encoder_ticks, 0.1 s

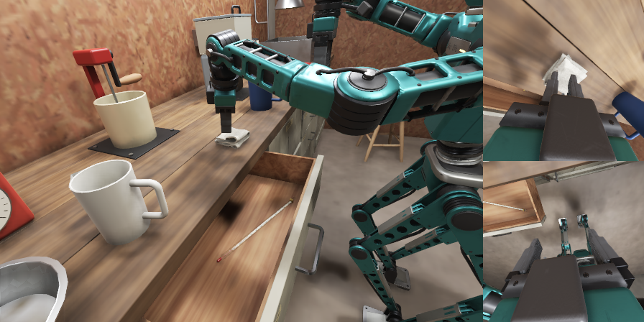R joints 113 0 -85 76 -69 100 -101, 404 72 337, 0 0 -100, 0 -100 0, 94. L joints 82 37 -62 60 80 -91 48, 621 274 224, 21 -20 -96, 43 -86 28, 22. Torso joints 141. Camera 311 781 462, 40 -75 -52, -90 -43 -8
3331,2053,1083,2917,1265,3185,898,94,2986,2465,1341,2733,2953,1011,2591,22,141

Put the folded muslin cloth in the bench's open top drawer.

3331,2052,1083,2916,1265,3186,898,94,2976,2486,1338,2804,2930,1016,2809,22,141
